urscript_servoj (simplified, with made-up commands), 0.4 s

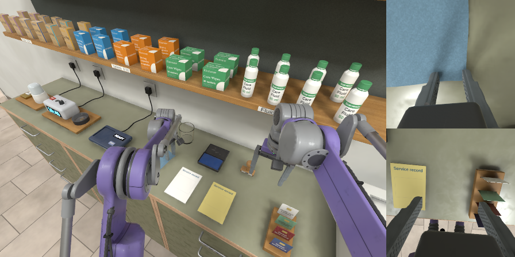R joints -23 13 86 -3 83 23, 450 13 212, 0 0 -100, 0 -100 0, 80. L joints 26 34 111 3 83 55, 495 436 17, 0 0 -100, 99 -14 0, 32. Torso joints 291. Camera 31 42 726, 65 37 -67, 50 -87 0
right: servoj([-0.3936, 0.2272, 1.4952, -0.0509, 1.4487, 0.3966])
right: rq_move(0)
left: servoj([0.4573, 0.5887, 1.9395, 0.0560, 1.4519, 0.9661])
left: rq_move(152)
set_torso([0.291])

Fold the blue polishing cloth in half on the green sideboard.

right: servoj([-0.3942, 0.2299, 1.4947, -0.0512, 1.4494, 0.3972])
left: servoj([0.4569, 0.6016, 1.9563, 0.0562, 1.4529, 0.9665])
